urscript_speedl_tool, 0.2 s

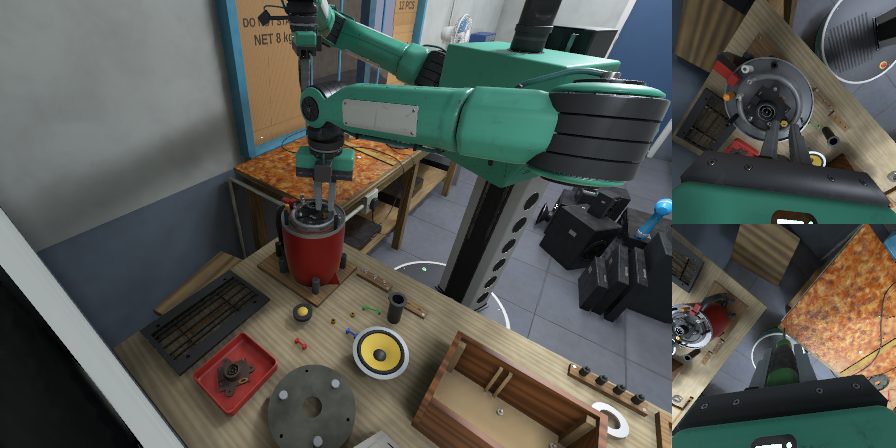R -78 200 876, 0 100 0, -22 0 97, 29. L -11 367 549, 0 100 0, 99 0 -10, 15. Base. Camera 602, 2 61 79, 100 -4 0

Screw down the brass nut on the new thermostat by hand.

speedl(in_tool([0.000, 0.000, 0.000, 0.00, 0.00, 0.00]), a=5) # right
rq_move(255) # right
speedl(in_tool([0.002, -0.001, 0.030, -0.01, -0.01, -1.92]), a=5) # left
rq_move(220) # left
set_base([0.000, 0.000, 0.00])
